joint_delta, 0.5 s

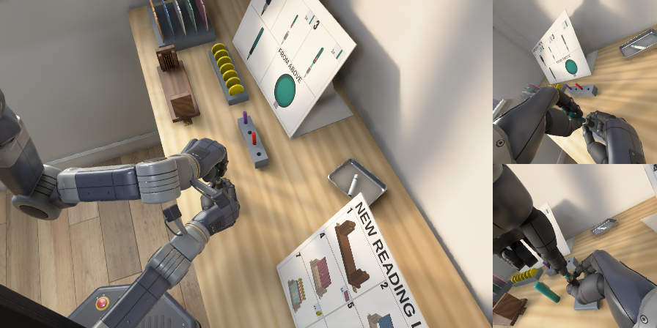R joints -32 16 -27 58 31 2 55, 403 271 848, -7 94 -35, 100 7 0, 2, tips 16 35 124, 17 59 126, 6 45 62, -10 43 56, -22 42 51. L joints 34 0 -49 110 -44 -96 61, 402 266 902, 1 16 -99, -53 -84 -14, 0, tips 15 -38 125, 24 -53 126, 6 -52 125, -10 -42 56, -22 -42 51. Torso joints 650. Base. Camera 484 -205 1666, -1 54 -84, 100 -7 -6

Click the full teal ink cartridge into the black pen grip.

R508498493504500499502498t503527488i504475488m500500500r500500499l500500499 L499506499498503493505509t500507499i501491500m501489500r500502506l500501502 B500500500
